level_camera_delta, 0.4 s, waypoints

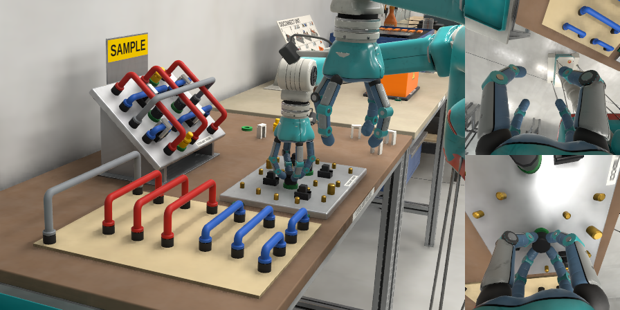R 142 436 1395, 0 100 -1, 24 -1 -97, 22, tips 0 -19 122, 16 0 123, 0 16 123, -19 0 122. L 167 223 914, 0 100 1, -69 0 72, 70, tips 0 42 123, 41 0 123, 0 -41 123, -41 0 123. Base. Camera 477, 1 27 96, 100 -3 0

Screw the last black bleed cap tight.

R499501503501551499486t500519488i469502478m500471480r530502480 L500499501500502500500t500500500i501500500m500499500r499500500
